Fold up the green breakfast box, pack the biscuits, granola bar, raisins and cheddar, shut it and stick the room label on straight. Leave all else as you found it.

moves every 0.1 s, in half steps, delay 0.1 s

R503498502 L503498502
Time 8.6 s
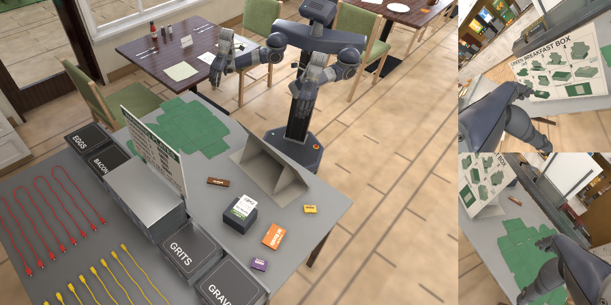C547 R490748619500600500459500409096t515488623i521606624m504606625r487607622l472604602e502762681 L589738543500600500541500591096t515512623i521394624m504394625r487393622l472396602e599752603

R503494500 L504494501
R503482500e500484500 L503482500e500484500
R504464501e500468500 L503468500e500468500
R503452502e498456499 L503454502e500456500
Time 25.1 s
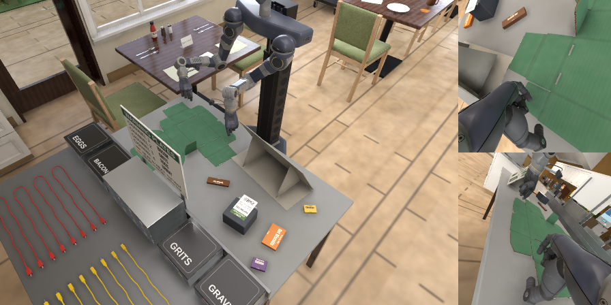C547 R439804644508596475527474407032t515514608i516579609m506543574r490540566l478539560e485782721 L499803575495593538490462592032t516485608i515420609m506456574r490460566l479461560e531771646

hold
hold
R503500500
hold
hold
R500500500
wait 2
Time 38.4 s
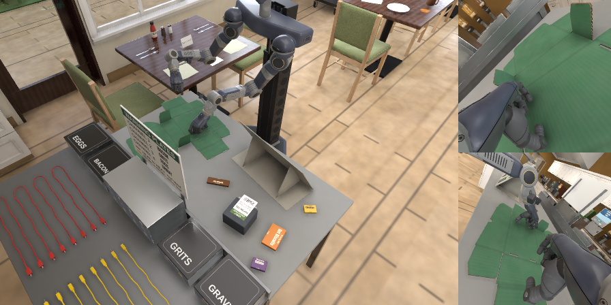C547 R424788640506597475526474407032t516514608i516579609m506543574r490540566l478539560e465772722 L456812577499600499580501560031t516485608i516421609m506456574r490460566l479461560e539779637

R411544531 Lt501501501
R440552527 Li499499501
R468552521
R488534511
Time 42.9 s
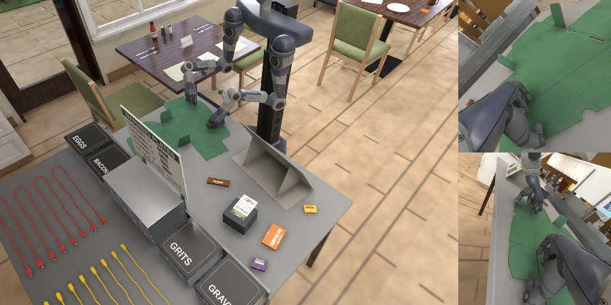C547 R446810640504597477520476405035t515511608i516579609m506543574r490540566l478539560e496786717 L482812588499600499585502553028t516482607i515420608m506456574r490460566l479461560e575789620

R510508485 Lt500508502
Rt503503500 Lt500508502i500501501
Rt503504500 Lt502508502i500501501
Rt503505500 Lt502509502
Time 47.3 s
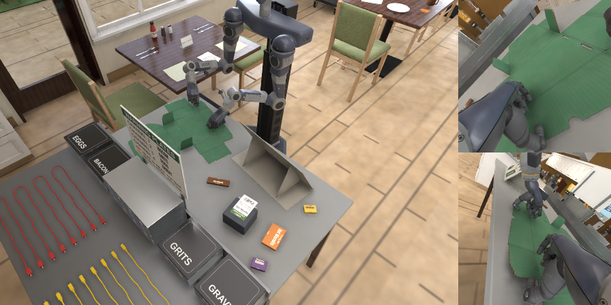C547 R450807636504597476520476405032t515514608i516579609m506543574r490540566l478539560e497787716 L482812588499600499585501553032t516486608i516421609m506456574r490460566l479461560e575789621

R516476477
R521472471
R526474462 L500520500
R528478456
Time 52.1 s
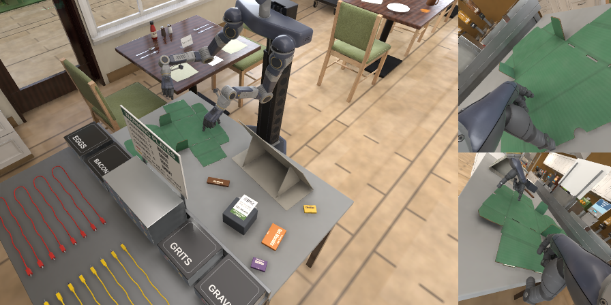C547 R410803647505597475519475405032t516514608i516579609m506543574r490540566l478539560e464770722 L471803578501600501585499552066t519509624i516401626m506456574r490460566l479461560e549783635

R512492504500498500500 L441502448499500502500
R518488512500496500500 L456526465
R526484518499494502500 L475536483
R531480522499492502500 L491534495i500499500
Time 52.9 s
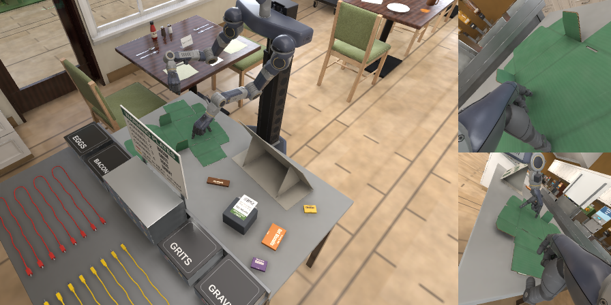C547 R422798652506596474526474407032t516514608i516579609m506543574r490540566l478539560e470774725 L460809571500600499585500553069t511511623i514396624m506456574r490460566l479461560e538779633

R545510492 L479510539500494500500t505498501i502503501
R540510491500498500500 L476510543500494500500t505492503i502508503m500500498r500500498l500500499
R535508492 L476510540500496500500t505485504i502515504m500500497r500500497l501500497
R532506492 L479510537503496500500t504484504m500500497r500500497e496492518
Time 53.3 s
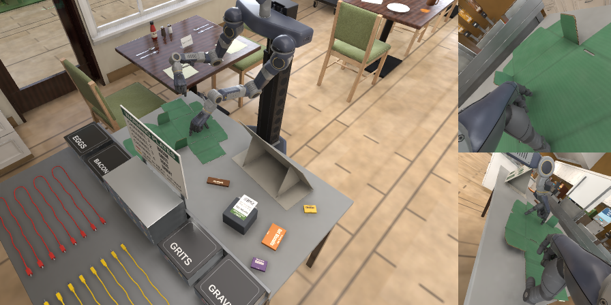C547 R431800650506596474527474407032t516514608i516579609m506543574r490540566l478539560e478778726 L455809578500600499583501556069t510511623i514398625m506456573r490460565l479461559e538779636

R527506496 L485512532503496500500t505489503i501508502m500500497r500500497l501499497e498494516
R521504496 L490514523t505495502i501503501m500500497r500500497
R512502497 L496514512t506497501i502501500m500500497r500500497l500500498
Lt506499501i502499500m500500497r500499498l500500498
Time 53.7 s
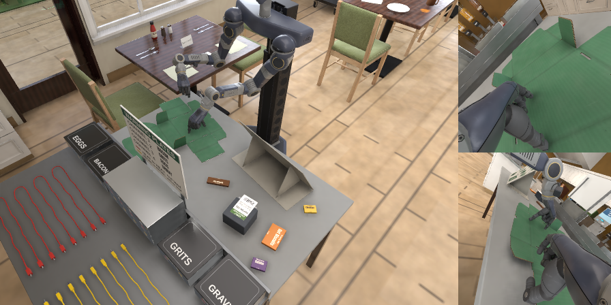C547 R436801649506597475527474407032t516514608i516579609m506543574r490540566l478539560e483781724 L452808583500600499582501558062t508506624i513402626m506456569r490460561l479460555e537777639

Lt507500501i502498500
Lt507500501i502497500m500500501r500499501l500500501
Lt506501500i502497499m500500502
R504500495 Lm500500503r500500503l500500502
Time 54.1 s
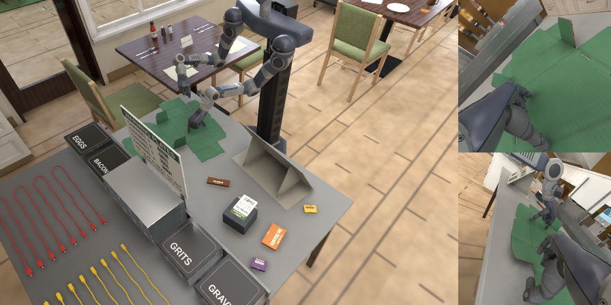C547 R436801649507597475527474407032t516514608i516579609m506543574r490540566l478539560e483781724 L452808583500600499582501558063t509507624i513402626m506456568r490459561l479460555e537777639

R509510479501504498500 Li502496499m500500503l500500502
R516522464501508498500
R518530458500510500500 Lm500500502r500500502
R517532460500508500500 Lt506501501l501500501
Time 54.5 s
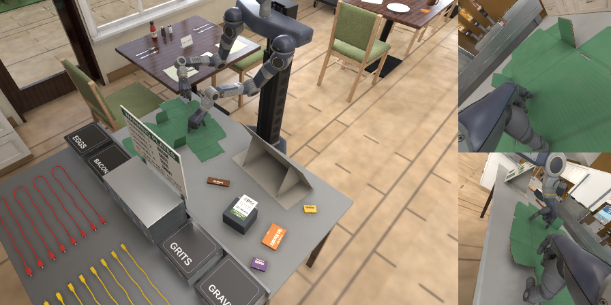C547 R438805644507597475523474406032t516514608i516579609m506543574r490540566l478539560e485782723 L452808583500600499582501558064t509508623i513402626m506456571r490459563l478460557e537777639

R514530473500506500500
R508526486 Lm500500501
R506514492
R505506491
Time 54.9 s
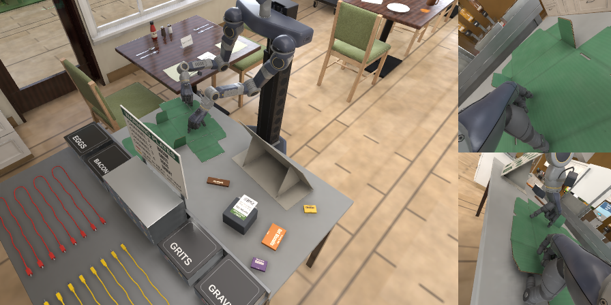C547 R440810639506597475519474405032t515514608i516579609m506543574r490540566l478539560e489784719 L452808583500600499582501558064t509508624i513401626m506456572r491459564l479460558e537777639

R508506486 Ll500501501
R511506483t501500501
R515504481
R514502483
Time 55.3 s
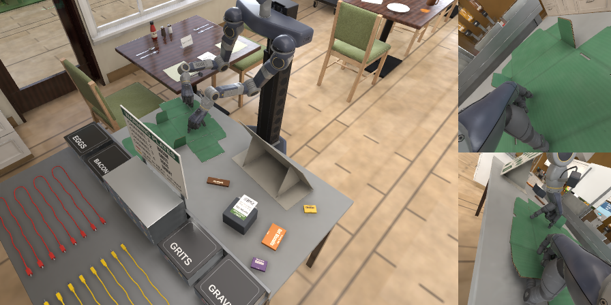C547 R442810636505597475519475405031t515515607i516579609m506543574r490540566l478539560e489784718 L452808583500600499582501558064t509508624i513401626m506456573r491459564l479461559e537777639

R510494487
R507486491e491496505
R505478494
R502476497
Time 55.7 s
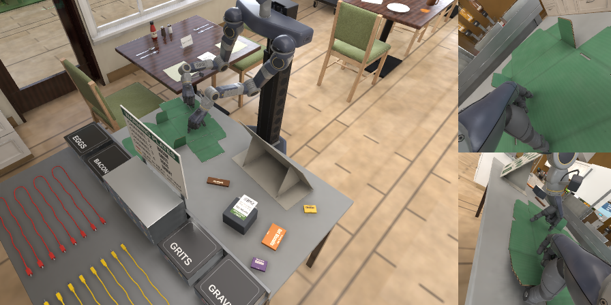C547 R444809634505597475520474405032t516514608i516579609m506543574r490540566l478539560e489784718 L452808583500600499582501558064t509508624i513401626m506456573r491459564l479461559e537777639

hold
hold
hold
R506484492 L505512504509498505500
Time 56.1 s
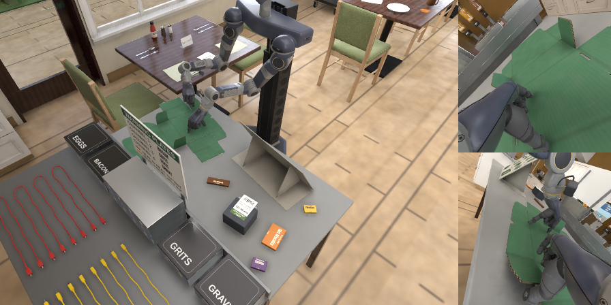C547 R444806633506597475520474405032t516514609i516579609m506543574r490540566l478539560e488784719 L452808583500600499582501558064t509508624i513401626m506456573r491459564l479461559e537777639

R511470483 L506512502517498511500
R514468476 L504514501520500513500
R518470471 L504514501520500513500
R523476465t499501499 L504514501518500512500
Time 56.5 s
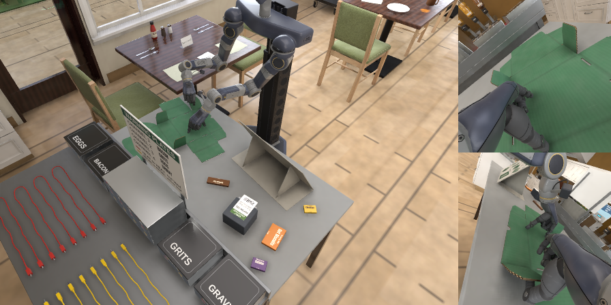C547 R446800629506597475519474405032t516514609i516579609m506543574r490540566l478539560e484783718 L452808583491599512581501558065t509509623i514401626m506456573r491459564l479461559e537778637

R525482459 L503516502517500511500
R528490456496500499500
R529498457491500498500 L503514505505500504500
R527508463487500497500
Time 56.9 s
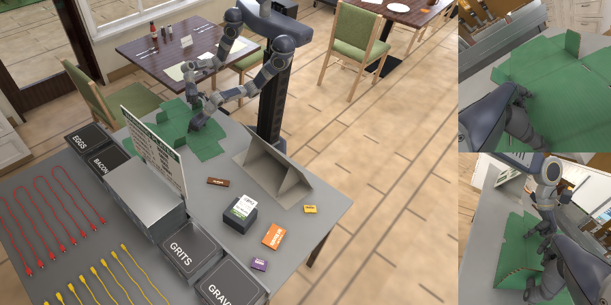C547 R451798621506596473519472406032t515514608i516579609m506543574r490540566l478539560e483783716 L452808582486597519581500558066t509510623i514401626m506456573r491459564l479461559e537778636

R521516471484500498500
R517524478480500497500
R515530481478500495500
R510536487480500497500t501500500
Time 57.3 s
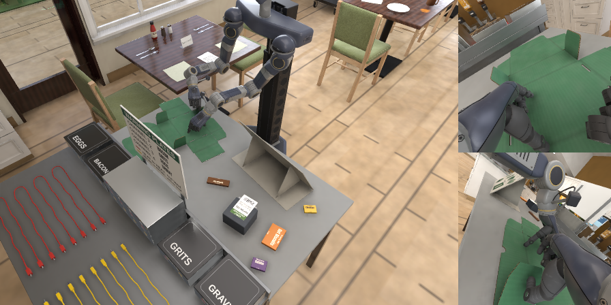C547 R456802614509592461519460410031t515515608i516579609m506543574r490540566l478539560e489785713 L452808582486597519581500558066t509510623i515401626m506456573r491459564l479461559e537778636

R506536492481500498500
R502524497488502498500
R502506501t501499501
R497486508506498499500
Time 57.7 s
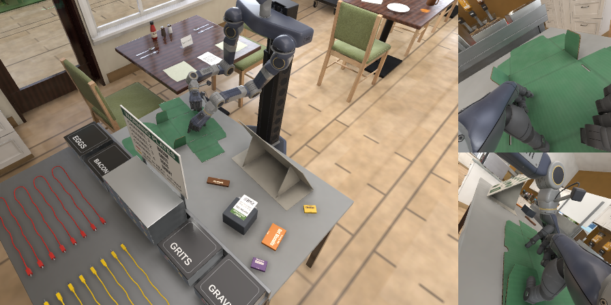C547 R457806613509587452517451415030t515516608i516579609m506543574r490540566l478539560e498788711 L452808582486597519581500558066t510509623i515400626m506456573r491459564l479461559e537778636

R489458517512498502500e457490519
R478428534518500504500
R467418548522500505500t500499500
R448430556522500505500
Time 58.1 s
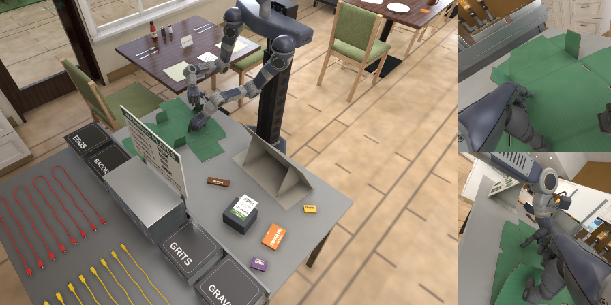C547 R453796618508592461519460410032t516514608i516579609m506543574r490540566l478539560e490786714 L452808582486597519582500558066t510510623i515401626m506456573r491459564l479461559e537778636

R428452558518500504500
R410476551512500502500t499500500
R400494543509500502500
R393504538507500501500e436454510
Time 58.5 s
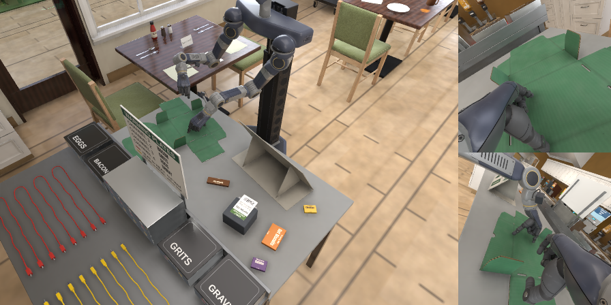C547 R433787631506596473520472406032t516514608i516579609m506543574r490540566l478539560e470775720 L452808582486597519582500558066t510510623i515400626m506456573r491459564l479461559e537778636

R393512535e441454504
R393522535502500501500e450460496
R400532533e454464487
R412542530e461468484
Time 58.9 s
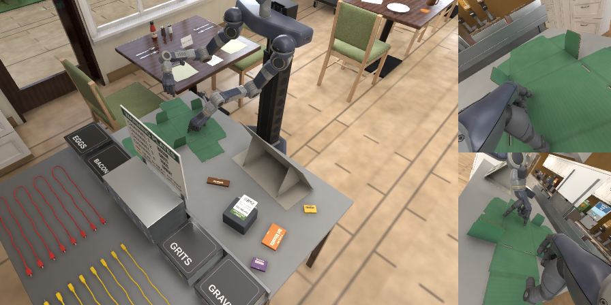C547 R412791638506597475520474406032t515514608i516579609m506543574r490540566l478539560e460768720 L452808582486597519582500558066t510510623i515400626m506456573r491459564l479461559e537778636

R429550525
R455554521
R479552517
R495532509
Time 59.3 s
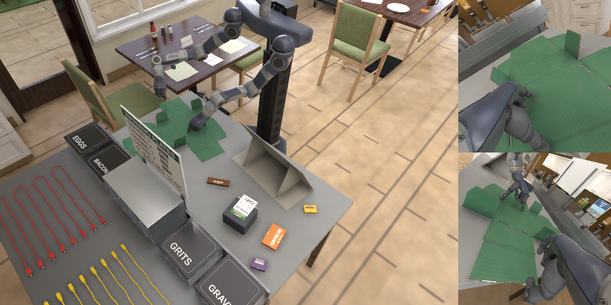C547 R399802643506597475520474406032t515514608i516579609m506543574r490540566l478539560e454763716 L452808582486597519582500558066t510510623i515400626m506456573r491459564l479461559e537778636

hold
hold
hold
R485518490
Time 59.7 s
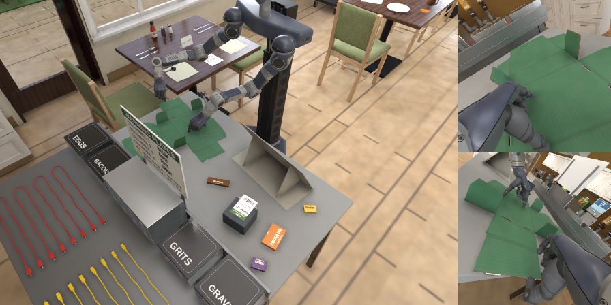C547 R399804644506597475520474405032t515514608i516579609m506543574r490540566l478539560e454763716 L452808582486597519582500558066t510510623i515400626m506456573r491459564l479461559e537778636

R472536483
R481544485
R496542492
R507528491
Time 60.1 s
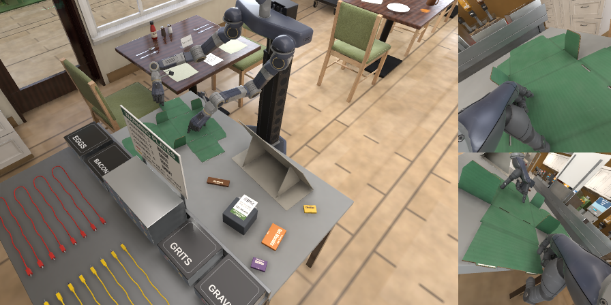C547 R395813641506597475520474405032t515514608i516579609m506543574r490540566l478539560e451761709 L452808582486597519582500558067t510511623i515400626m506456573r491459564l479461559e537778636

R512510484
R516506480
R515504478i499502502
R512496484
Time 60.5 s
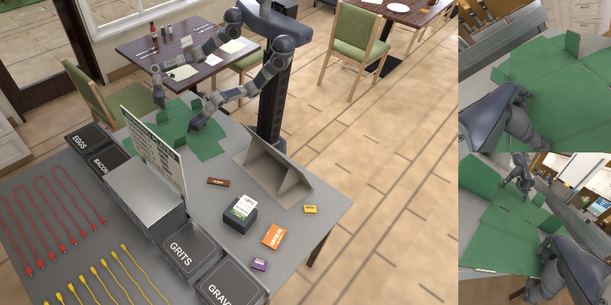C547 R396814637505596474520473406031t515514608i516578607m506543574r490540566l478539560e452763709 L452808582486597519582500558067t510510623i515400625m506456573r491459564l479461559e537778636

R510484490t500501500i499503503
R507476491
R507470491e495494509
R509470489497500500500i500499499 L503514505
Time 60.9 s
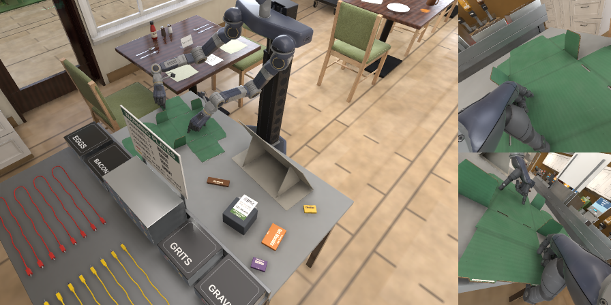C547 R398810635505597475520474405032t515515609i515581610m506543574r490540566l478539560e453763709 L452808582486597519582500558067t510511623i515400626m506456573r491459564l479461559e537778636

R508470486493500499500
R512468484490500497500
R515466481487500497500t501500499
R517462475487500497500
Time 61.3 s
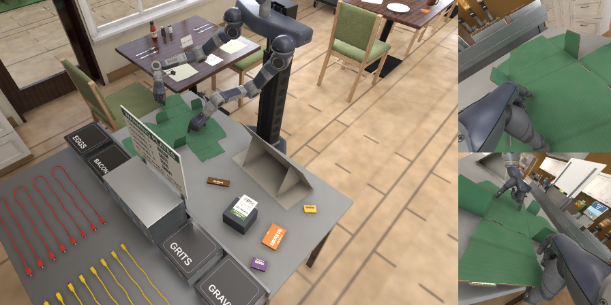C547 R399804633506595469519469407032t514514609i515579609m506543574r490540566l478539560e453763711 L452808582486597519582500558067t510511623i515400625m506456573r491459564l479461559e537778636

R520462472491500498500t502501499
R522462469496500499500
R524464463
R528464456500500500500t501501500
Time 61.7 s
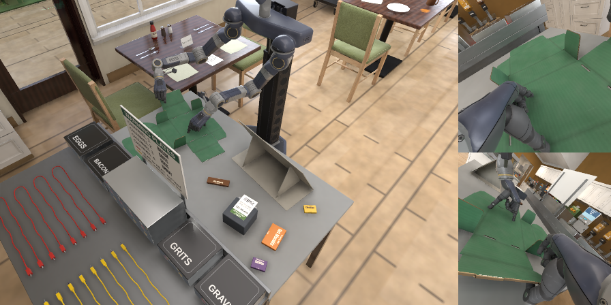C547 R403795627507593464519463409032t516514608i515579609m506543574r490540566l478539560e454764711 L452808582486597519582500558067t510511623i515400625m506456573r491459564l479461559e537778636

R533464449503500500500
R538466443506500502500e488488486
R541468436509500502500e487484482
R545476431509500502500e485488470
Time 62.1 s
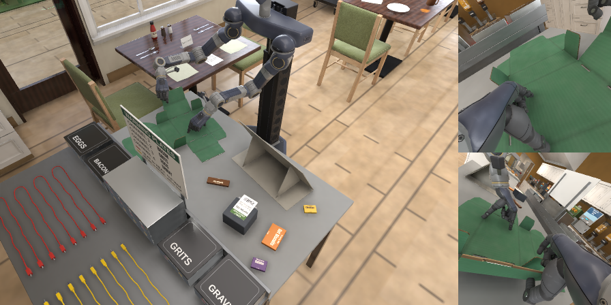C547 R409787617506594467519467408032t516514608i515579609m506543574r490540566l478539559e453763709 L452808582486597519582500558067t510510623i515400625m506456573r491459564l479461559e537778636

R543490430510500500500t501502500e488490467
R532504447508500499500l501499501
R521510468507500501500
R515500491
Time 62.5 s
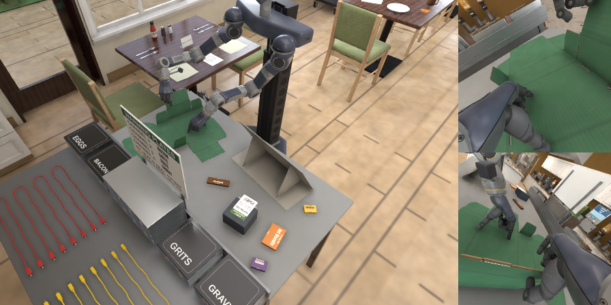C547 R416783605504597475521474406031t516515608i515579609m506543574r490540566l479540559e449759702 L452808582486597519582500558067t511510623i515400625m506456573r491459564l479461559e537778636

R515486504
R517474511t500501500l501499501
R517468511
R511478506
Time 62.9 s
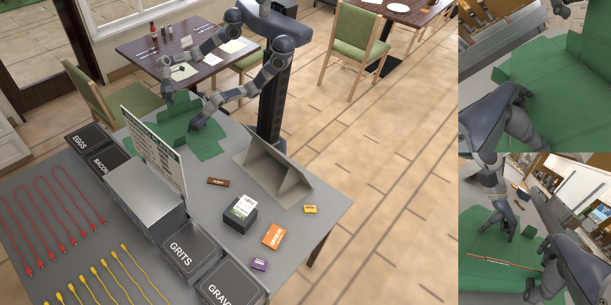C547 R419779607505597475521475406032t515514609i515579609m506543574r490540566l479539560e449759703 L452808583486597519582501558068t510512623i516401626m506456573r491459564l479461559e538778636

R504492501t501502499
Rl500500499
hold
R502498504503498500500t501501499i501496498
R502500520509490502500t500500499i501495499
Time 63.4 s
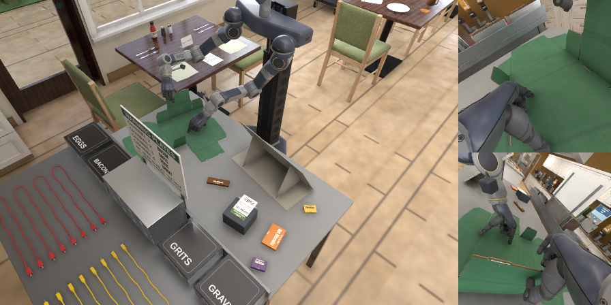C547 R420777607505597475521474406032t515514609i516579609m506543574r490540567l479539560e449759704 L452808583486597519582501558068t510512623i516401626m506456573r491459564l479461559e538778636

R503500538513478503500t500499500i501492499
R500502548515472504500t500501500i501493500
R495502547515472504500t500506499i500497498m500500499r500500499l500500499
R496500527509482502500t501513498i501494497m500500497r500500497l500500498
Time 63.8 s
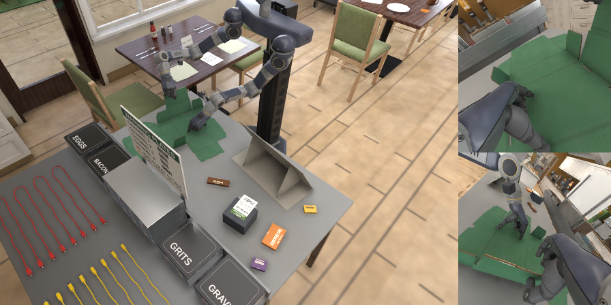C547 R419778617506599486539485409026t515516608i517570607m506543574r490540566l479539559e446754705 L452808583486597519582501558068t510512623i516401626m506456573r491459564l479461559e538778636

Rt502519495i502489494l501500497
R503498500502498501500t502518495i502487494m500500497r500500497
Rt502512496i502490496m500500497r500500497l501501497
R501500498500500500500t502514494i501490499m500500497r500500497
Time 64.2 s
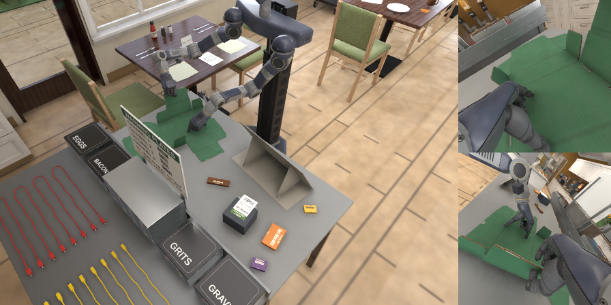C547 R419778619505599488542487410004t517532605i519557601m506543570r490541562l479539556e445753705 L452808583486597519582501558068t510512623i516401626m506456573r491459564l479461559e538778636

R501500498t502514493i501492500m500500497r500500497l500500498
Rt502515492i501492499m500500497r500501497l500500498
Rt503517491i502492498m500500497l500500498
Rt503518491i502491498m500500497r500501497l500501498
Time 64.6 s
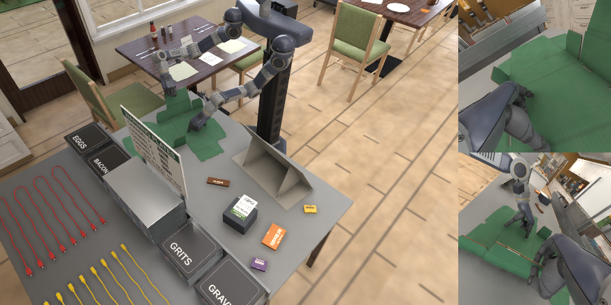C547 R419778619505599488542487410000t517535605i520550601m506545568r490541558l479540553e445753705 L452808583486597519582501558068t510512623i516401626m506456573r491459564l479461559e538778636

Rt503518490m500500497
R501502498506500502500t503519489i502490496m500500497r499501498l500501499
R500508500515500507500t503519488l500501499e490482497
R497516508521502509500i502490494r500501499
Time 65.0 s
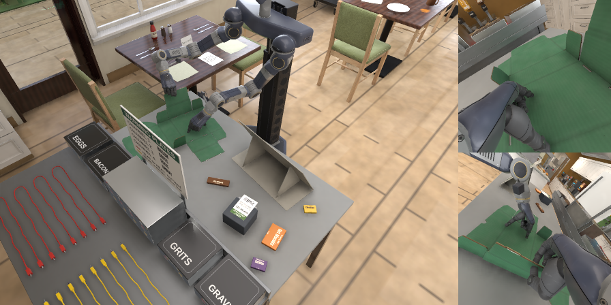C547 R419777619504599491543490410000t517535606i520550603m506547566r490542556l478541551e445753705 L452808583486597519582501558068t510511623i516400626m506456573r491459564l479461559e538778636

R492524514525502510500m500499498
R491534518524500509500
R489542520519500508500i501491496l500501500
R491550518515502504500
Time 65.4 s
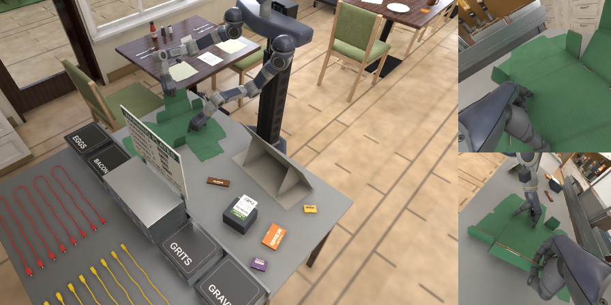C547 R416781623496600507542508410000t517535606i520549602m506547565r490543556l478541551e442748704 L452808583486597519582501558068t510511623i516400626m506456573r491459564l479461559e538778636

R493552515510502503500
R496548512508500503500
R496540512506500502500t503520486i501491493m500498499
R499526507
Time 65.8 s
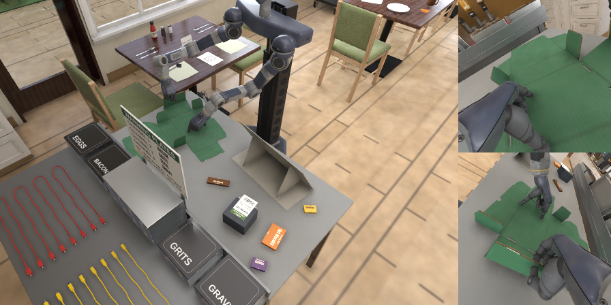C547 R414790627493599514542516411000t517535607i521549604m506547563r490543556l478542551e443750704 L452808583486597519582501558068t510512623i516400626m506456573r491459564l479461559e538778636

R499510504498500499500
R497488510483500492500t504519487i502491493
R492472519470502486500t503515492i501493495e511514532
R491472521464500481500t501505497i501497498e515518532
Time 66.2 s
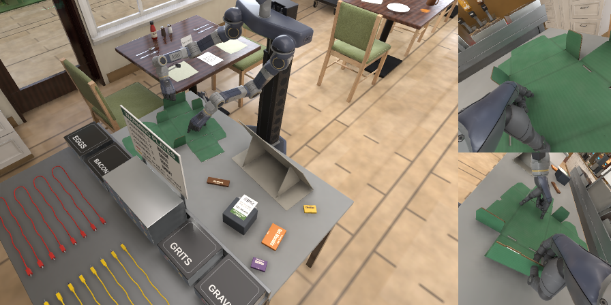C547 R413789629498600503542504409000t517536606i520550604m506545562r490543556l478542551e445753708 L452808583486597519582501558068t511512623i516400626m506456573r491459564l479461559e538778636

R491480518465500483500t500498500i501500500m500501500
R496488512474500487500t500497500i500501500m500501500
R499490504485500493500t500499500i499500500
R500476503t500498500i499502500
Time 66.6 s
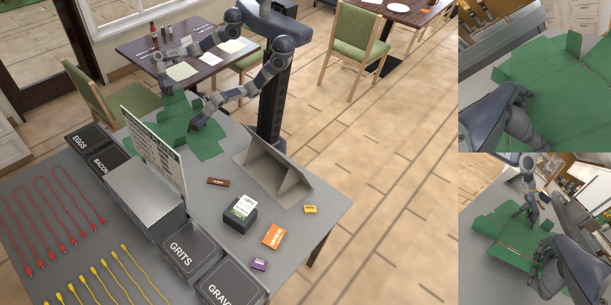C547 R412786631507598484542483411000t517534606i521551604m506546562r490543556l478542551e448756712 L452808583486597519582501558068t510512623i516400626m506456573r491459564l479461559e538778636

R498456506t500495500i499507501m500499501r500500501l500500501
R507440501502502501500t500488501i498517503m500498506r500500503l501498503
R518436494502504501500t499484503i497523504m500498507r500499504l501497504
R526442487502506501500t499487501i497520503m500498508r500498506l500499503e491482505
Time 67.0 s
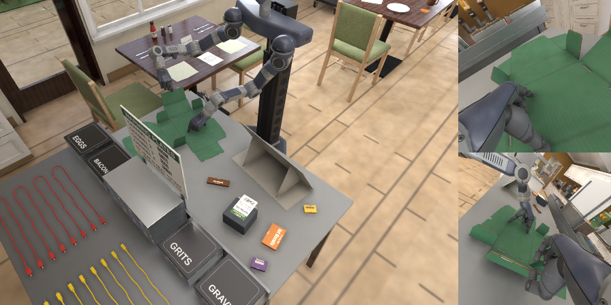C547 R413776631507598483541482411014t517525607i519563606m506544566r490542558l478541553e446754712 L452808583486597519582501558068t510512623i516400626m506456573r491459564l479461559e538778636

R527456486503504500500m500500506r500499504l500499502
R519476489503502500500m500500504r499501503l500500502
Rt500499500i499502501r500500502
Rm500500501r500500502l500500502
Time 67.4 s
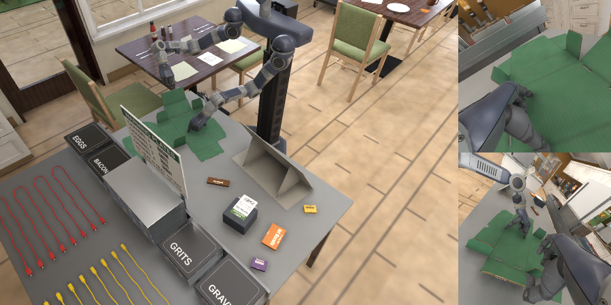C547 R417768629506599485538484409031t516515608i516579608m506544573r490542563l478540556e445751713 L452808583486597519582501558068t511512623i516400626m506456573r491459564l479461559e538778636

hold
Rr500500501l501500502
Rt500498504i500503505m500500505r500499502
Rt501491512i501511513m499503521r500498514l501497506
Rt501483515i502520514m498524542r498509539l501499526
Rt499479510i504518509m498555543r497538553l497523546
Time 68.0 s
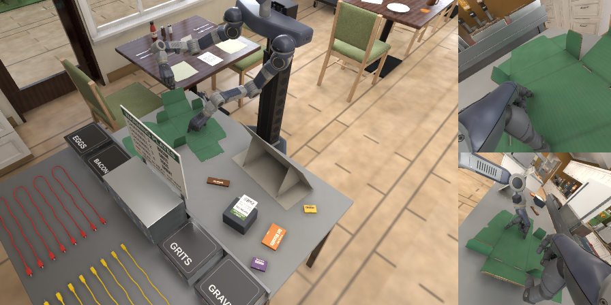C547 R417768629507599485539483409037t516512613i516585616m506543582r490539569l479539560e445751713 L452808583486597519582501558068t511512623i516400626m506456573r491459564l479461559e538778636

Rt499484504i505513502m499552527r497564539l492559539
Rt500491500m500537508r499549516l492562516
Rt499496499m500516500r501525501l496537497
Rr500512498l500514494
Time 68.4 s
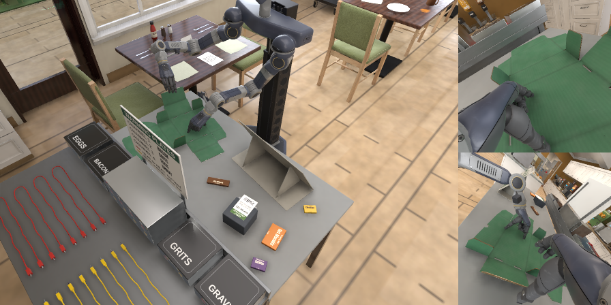C547 R417768629507599485539483409096t516489623i521605624m504602626r487598623l472595607e445751713 L452808583486597519582501558068t511512623i516400626m506456573r491459564l479461559e538778636

R505498497t499507501i500496501m500497499r500499499l501499500 L505508504t504493503i499503501
R525494479506502502500t500509501i500495501m500493500r500498499l500499501 L508484503501494498500t505481504i500515502m500500499r499500499l500499499
R549490457513504506500i500495501m500495500r500496500l500496502 L513460500504486495500t504468504i500529502m500500497r499500497l500500498
R571488436518504509500i500500499m500495500r500497500l500501500 L527456491506472489500t503461501i502537499l501500497e474480520
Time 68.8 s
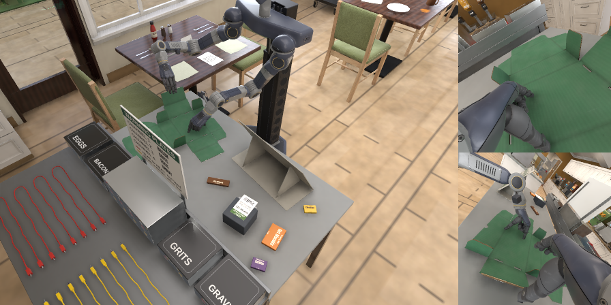C547 R418768627506599486538485409091t515495624i521599626m504601625r487600622l472599605e445751712 L453807583486597520581499559059t513505625i515405627m506456573r490459564l479461558e538778637

R585496422520504511500l500499501 L542470485511458483500t502470497i502528496m500500497r500500497l501499498
R577526416513504506500i500504498e492492445 L548482485513452480500t500522497i499477498m500500504r500500504l500500503
R562558416506502502500i500504498 L549486483513452477500t499526498i498474495
R546586429i500504498 L546488483513452477500t500518493i499487482
